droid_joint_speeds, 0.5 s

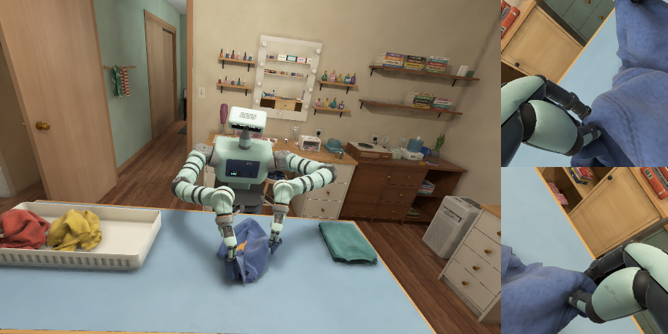R joints 91 32 -44 68 78 -92 59, 714 -60 901, 0 0 -100, 97 26 0, 0, tips 16 38 102, 19 49 106, 5 45 104. L joints 107 59 -81 100 89 -77 84, 630 109 900, 0 0 -100, -98 17 0, 0, tips 16 -38 103, 19 -49 105, 3 -40 103. Torso joints 128. Base. Camera 1306 -98 1514, -91 11 -41, 7 99 11

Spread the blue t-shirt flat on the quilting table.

[0.03, 0.12, -0.01, 0.23, 0.14, -0.21, 0.26, 1.00, 0.000, 0.000, 0.000, 0.000, 0.000, 0.000, 0.000, 0.000, 0.000, 0.10, 0.06, 0.01, 0.06, 0.13, -0.12, 0.09, 1.00, 0.000, 0.000, 0.000, 0.000, 0.000, 0.000, 0.000, 0.000, 0.000, 0.003, 0.000, 0.000, 0.000]
